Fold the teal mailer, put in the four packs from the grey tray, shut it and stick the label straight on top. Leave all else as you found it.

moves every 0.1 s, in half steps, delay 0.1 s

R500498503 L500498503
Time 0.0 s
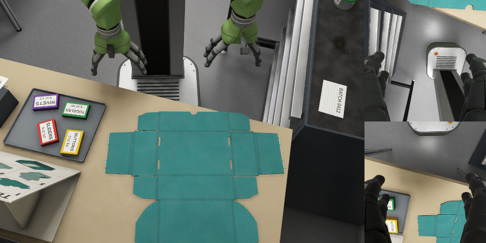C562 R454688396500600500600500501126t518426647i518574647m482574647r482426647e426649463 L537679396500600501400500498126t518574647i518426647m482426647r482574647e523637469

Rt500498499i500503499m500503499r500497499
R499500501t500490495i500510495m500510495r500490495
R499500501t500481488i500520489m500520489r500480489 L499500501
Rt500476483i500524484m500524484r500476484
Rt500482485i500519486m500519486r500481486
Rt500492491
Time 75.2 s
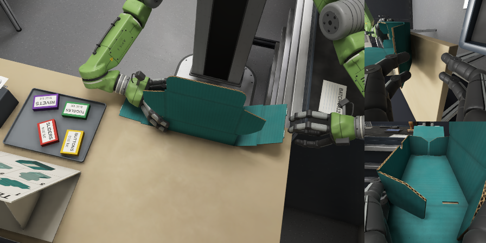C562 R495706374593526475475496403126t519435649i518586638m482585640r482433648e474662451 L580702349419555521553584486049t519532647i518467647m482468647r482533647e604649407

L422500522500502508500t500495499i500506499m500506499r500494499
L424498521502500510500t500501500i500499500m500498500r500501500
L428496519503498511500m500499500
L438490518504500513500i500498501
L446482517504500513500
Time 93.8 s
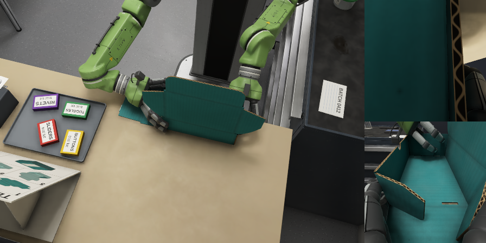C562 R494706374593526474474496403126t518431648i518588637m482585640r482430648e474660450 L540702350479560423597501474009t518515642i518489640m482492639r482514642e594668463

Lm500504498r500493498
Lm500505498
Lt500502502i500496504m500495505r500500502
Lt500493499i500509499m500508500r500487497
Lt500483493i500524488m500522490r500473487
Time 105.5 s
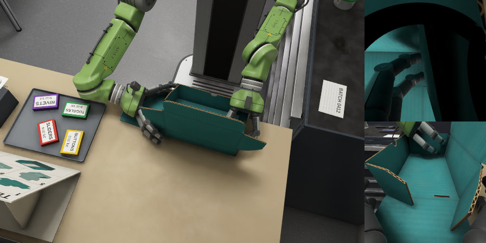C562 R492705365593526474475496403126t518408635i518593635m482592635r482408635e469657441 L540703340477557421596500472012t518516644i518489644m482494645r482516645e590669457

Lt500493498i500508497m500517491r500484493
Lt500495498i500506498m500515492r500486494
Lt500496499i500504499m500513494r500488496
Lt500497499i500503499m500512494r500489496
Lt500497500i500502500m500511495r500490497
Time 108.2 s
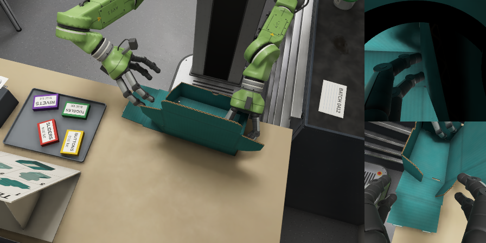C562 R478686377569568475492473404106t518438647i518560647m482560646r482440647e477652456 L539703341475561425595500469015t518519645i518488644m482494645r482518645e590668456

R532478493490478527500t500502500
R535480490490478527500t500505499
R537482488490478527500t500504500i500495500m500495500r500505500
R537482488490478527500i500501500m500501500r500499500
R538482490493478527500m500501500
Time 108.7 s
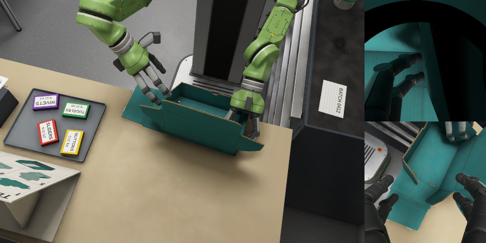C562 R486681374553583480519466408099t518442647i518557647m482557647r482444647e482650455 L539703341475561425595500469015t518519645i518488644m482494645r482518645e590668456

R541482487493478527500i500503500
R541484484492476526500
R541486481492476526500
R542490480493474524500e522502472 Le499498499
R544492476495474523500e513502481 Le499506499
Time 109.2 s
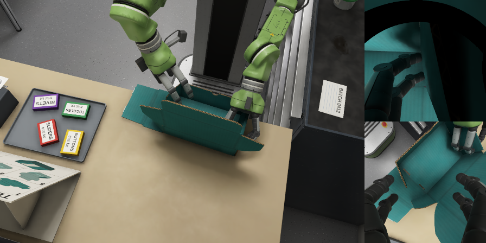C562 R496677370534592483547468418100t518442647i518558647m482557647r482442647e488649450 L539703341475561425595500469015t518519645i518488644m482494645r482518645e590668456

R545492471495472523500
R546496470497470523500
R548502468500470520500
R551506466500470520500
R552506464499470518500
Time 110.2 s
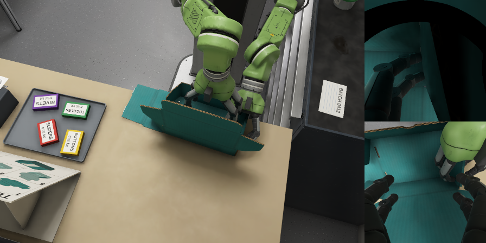C562 R522679352504600493591494459100t518442647i518558647m482558647r482442647e505642427 L539703341475561425595500469015t518519645i518488644m482493645r482518645e590669456

R518544470507490504500
R505532483
R500510497499498499500 Li500505498m500513494r500489496
R497500503499500499500
hold
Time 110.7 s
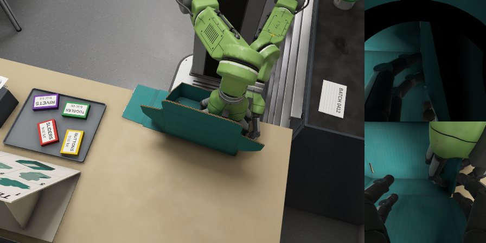C562 R527686346499600498595500469100t518442647i518558647m482558647r482442647e509640420 L540703340475561425595500469015t518519645i518488644m482494645r482518645e590669456

hold
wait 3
R497500503
hold
hold
hold
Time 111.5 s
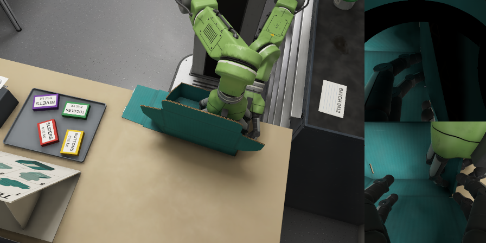C562 R527686346500600498595500469100t518442647i518558647m482558647r482442647e509640420 L539703341475561425595500469015t518519645i518488644m482494645r482518645e590669456

R501510499500504500500e500492500 Le499484499
R504520499500508500500e500494500
R501524501e500504503
R499524504e499512504
R499518504e499512501 Le499500499
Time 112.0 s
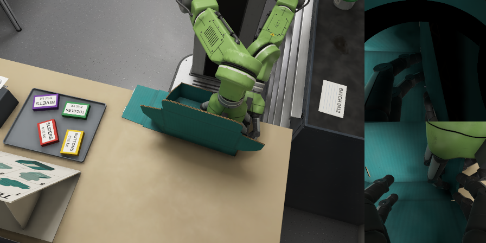C562 R527690345499600498594500465101t518442647i518558647m482558647r482442647e509640420 L540703341475561425595500469015t518519645i518488644m482494645r482518645e590667456

R499520504
R497520503m500501500
Ri500499500
hold
Rm500501501
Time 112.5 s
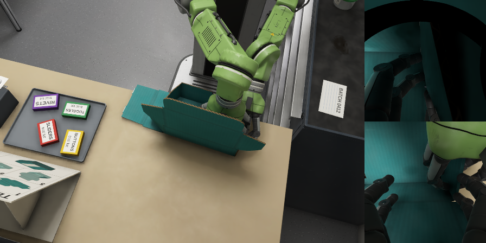C562 R527691345502600497594497466101t518442647i518559646m482558646r482442647e509641421 L540703341475561424595500469015t518519646i518488644m482494645r482518645e590667456

Ri500498501
R496516504
R494520506i500498502
R492522506
R492522506i500497502m500500501 Lt500493497r500489497
R492522506i500496502
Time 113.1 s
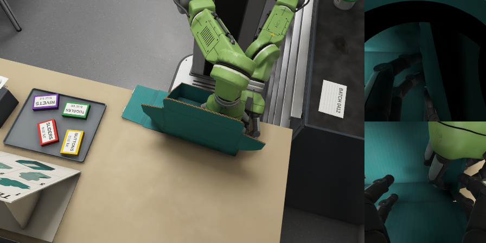C562 R527692345503600496594496466103t518442647i518561646m482559646r482442647e508642421 L540703341475561425595501469015t518519646i518488644m482494645r482518645e590667456

Ri500495502
Ri500494502
Ri500493502m500498502
Ri500492502m500497502 Lt500490496i500508497m500516491r500484494
Lt500481491i500520490m500527482r500472487
Ri500492502m500497501 Lt500475487i500528484m500535475r500464481
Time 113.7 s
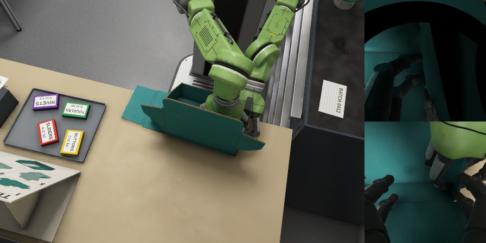C562 R526692345504600496594495466103t518442647i518561646m482560647r482442647e508642421 L540703341475560424595500469013t518518645i518489644m482494645r482518645e590667456

Ri500492502m500497501 Lr500465480
Ri500492502m500497501 Li500521487m500534475r500466481
Li500519488
Ri500491502
hold
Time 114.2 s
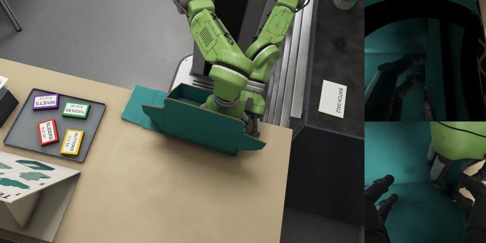C562 R527692345504600496594495467102t518442647i518559646m482558647r482442647e508642421 L540703340475561424595500469004t518515644i518495642m482496644r482515644e590667456

hold
Ri500491502m500497501
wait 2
R492524506i500491502
R492528506 L497498503
R490530507i500490502
R489532509 L497500503
R489534509m500497501 Li500518489m500534474
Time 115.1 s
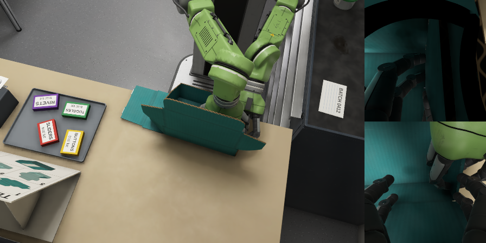C562 R527692345504600495594494467101t518442647i518559646m482558647r482442647e508643421 L540703340475561424595500469004t518515644i518495642m482496644r482515644e589667456

R489534509
R490534507
Ri500488503
Ri500487503
hold
Ri500486503m500495502 Lt501481490i500515492m500531478r500470484
Lt501486493i500508496m500525484r500477489
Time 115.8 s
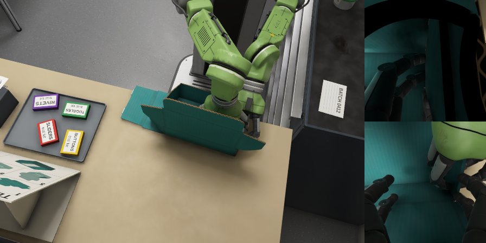C562 R526692345505600495594493467102t518442647i518560646m482559646r482442647e507643422 L540703340475561424595500469004t518515644i518495642m482496644r482515644e589667456

Lt500489495i500503498m500521487r500481492
Ri500485503 L497502503t500491497i500501500m500518490r500484494
Rm500495502 Lt500493497i500499500m500517491r500487495
Ri500485503 L499502501t500494498i500498501m500515492r500488496
Ri500484503m500494502 Li500498501m500514492r500489496
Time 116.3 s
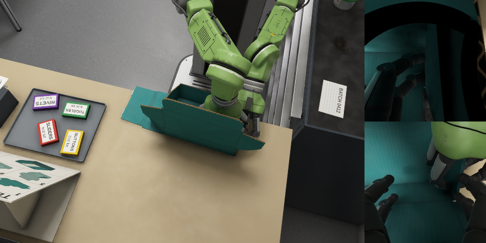C562 R526692345505600495594493467102t518442647i518560646m482559646r482442647e507643422 L540703341475561424595500469008t518517645i518492644m482495644r482516645e589667456

Lt500494498i500498501m500514493r500490497
Lt500495498i500504497m500513493r500491497
Ri500484503 Lt500492497i500508495m500516491r500487495
Ri500483503 L499500501t500483492i500519489m500528482r500475488
R490534507 L499498501t500477488i500524485m500535474r500466481
L499496501t500477487i500520487m500534473r500466480
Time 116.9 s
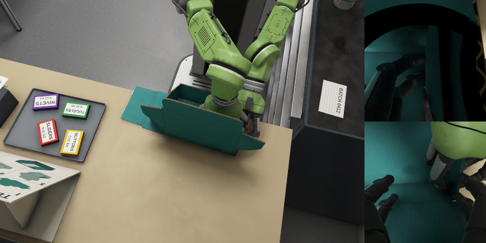C562 R526692345506600495594493466101t518442647i518559646m482558646r482442647e507643422 L540703341475561425595500469005t518516645i518495641m482496644r482515645e590667456

R489536509 L499496501i500519488
R487538507i500483503
R486540509
hold
R487542510i500482503
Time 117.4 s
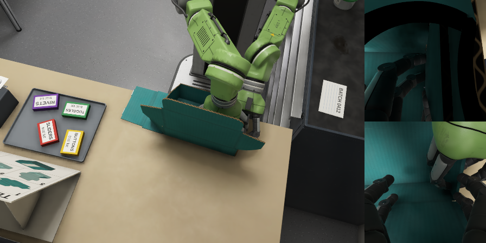C562 R526692345506600494594492467102t518442647i518560646m482559646r482442647e507643422 L540703340475561425595500469003t518515644i518496641m482496644r482515645e589667456

Ri500481503
hold
Ri500480503m500493502
hold
R489540509 Li500519489m500534473
R492528506i500479503
R496516504
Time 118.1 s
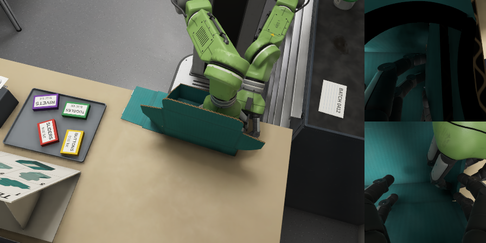C562 R526692345507600494594492467102t518442647i518560646m482559646r482442647e507643422 L540703340475561425595500469003t518515644i518496641m482496644r482515645e589667456

R499504501507502515500
R499494501i500481502
R496492504i500483501m500497500
R493492504i500486501m500499500
Ri500489500m500504499
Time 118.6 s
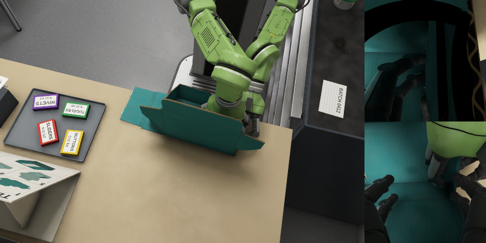C562 R527690345502600497594497466094t518442647i518552648m482553648r482442647e508641420 L539703340475561425595500469003t518515644i518496641m482496644r482514645e590667456

R497496506i500502500m500505499
Ri500513499m500505499 Lt501482490i500515492m500532476r500470483
Rt500500499i500515498 Lt501479489i500518490m500535473r500467481
R499500501i500511498
Rt500498500i500507499m500503500r500498500 Lt500479489r500467480
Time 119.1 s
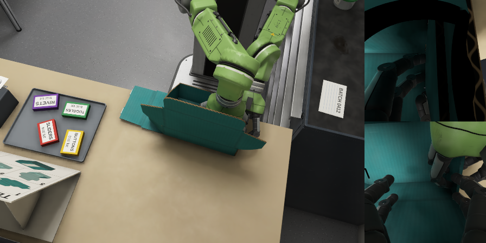C562 R526690345500600498594500466095t518442647i518553648m482557647r482442647e509640420 L540703340475561425595500469003t519515644i518495641m482496644r482515645e590667456

Rt500498500i500505499
Ri500505499
Ri500506499
R499496504500498500500i500506499
R497494503i500506499 Lt500482491i500515493m500532476r500469483
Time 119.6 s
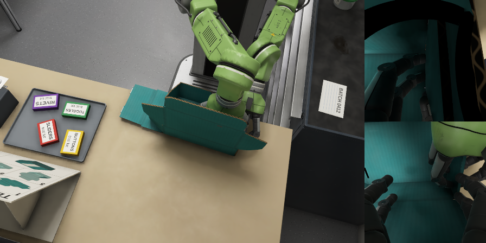C562 R526690345500600498594500466101t518440647i518557647m482560647r482440647e509640420 L540703340475561425595500469003t519515644i518495641m482496644r482515645e590667456

R494496503i500502500 Lt500481490i500516492m500533474r500468482
Ri500499500 Lt500479489i500518490m500535472r500467480
R496502501
R497508503
R496516504i500499500
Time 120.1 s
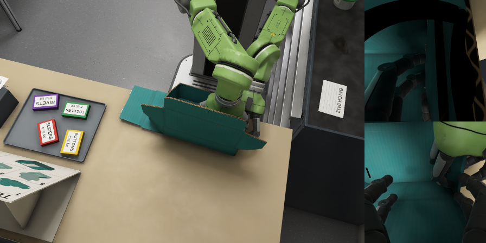C562 R525689345500600498594500467105t518440646i518561646m482560647r482440647e509640420 L540703340475561425595500469003t519514644i518495642m482496644r482515645e590667456

R493522504
R492528506m500499500
R490536507i500498501
R490536507i500497502
Ri500495503m500496501
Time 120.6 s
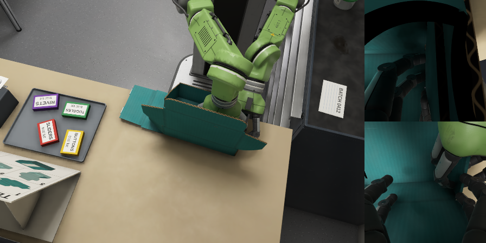C562 R525691345503600496595496468108t518440646i518564645m482563646r482440647e507642421 L540703340475561425595500469003t519514644i518495642m482496644r482515645e590667456

Ri500493503m500494501
Ri500492503
Ri500491504m500492502
R493532507i500490504m500492502
R492536509i500490504m500491502
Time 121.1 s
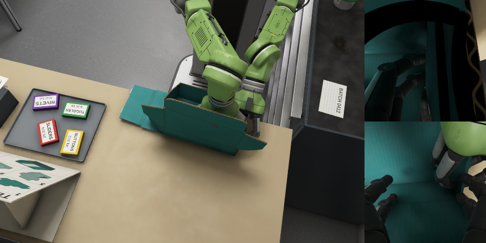C562 R524692345505600496595493468108t518440646i518564645m482563646r482440647e506643421 L540703340475561425595500469003t519514644i518495642m482496644r482515645e589667456

Ri500489504
Ri500488504m500490502
Ri500487504m500489502
Ri500486505 Li500517491m500535471r500466479
Ri500485505m500488503 Lt500481490i500515493m500533474r500468481
Ri500484505m500487503 L499498501503498500500t500484492i500511495m500530478r500472484
L497502500504498499500t500486493i500508497m500528480r500475486
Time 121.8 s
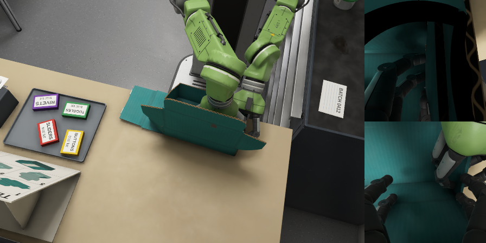C562 R524692345507600495595492469108t518440646i518564646m482563646r482440647e506643422 L540703341475561425595500469003t518514644i518495642m482496644r482515645e589667456

Ri500484504m500487502 L499504499507500499500t500488494i500506498m500526482r500477488
Ri500484504 L499508499508500497500t500488495i500504499m500525484r500479490
L499510499508500497500t500489495i500503499m500524484r500480490
L500514497510500498500m500523485r500481491
Ri500484503 Lt500490495i500502499
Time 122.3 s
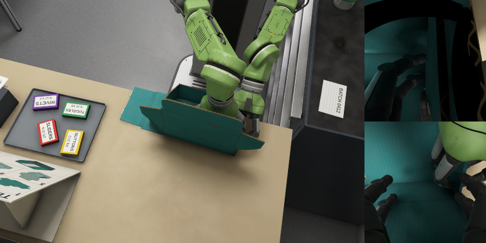C562 R524692345507600495594492468106t518440646i518562646m482561647r482440647e506643421 L539703341477565428595500469005t518515644i518495643m482496643r482515644e588667453

Rm500488501 Lm500522487r500482493
Ri500483503 Lt500490496
Li500502500
Lt500493497i500501500m500517491r500487495
L497510500t500498499m500506498r500495499
L494508500t500501500i500500499m500500501r500501500
L494504500t500501500i500499500m500499500
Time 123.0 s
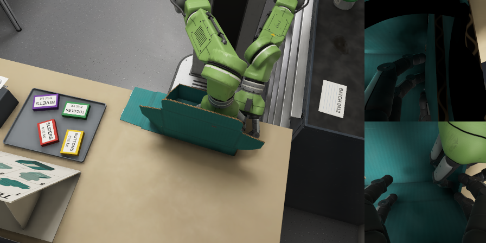C562 R525692345506600495594492468105t518440646i518561646m482560647r482440647e506643421 L539703341477566429595500469006t518516644i518494643m482495643r482515644e588666453

L493500499t500501500i500498500m500498500r500501500
Ri500484504 L493498499t500501499i500497500m500498499
L493496499t500504500i500491501m500492501r500504500
L494496497t500506500i500485502m500485502r500506501
Lt501507501i500483503m500485502r500507501
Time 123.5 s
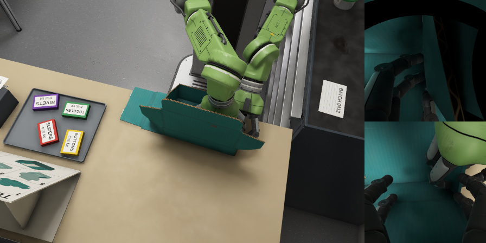C562 R525692345507600495594492468104t518440646i518560646m482559647r482440647e506643421 L538703341477567430595500469017t518522645i518489643m482492644r482521645e588666452

Li500485502r500505501
Rm500490502 Lt500501501i500490502m500494501r500501501
Lt500497501i500500501r500498501
Ri500483503 Li500504501
L499504496i500505500
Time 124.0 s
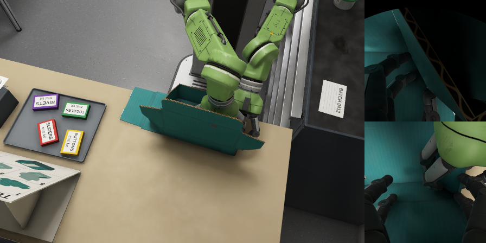C562 R524692345507600495594492468105t518440646i518561647m482560647r482440647e506643421 L538702341477567430595501469041t518527646i518470647m482476646r482526646e588666452

Ri500482503 L497506494i500505499
hold
L499504496i500503499
hold
hold
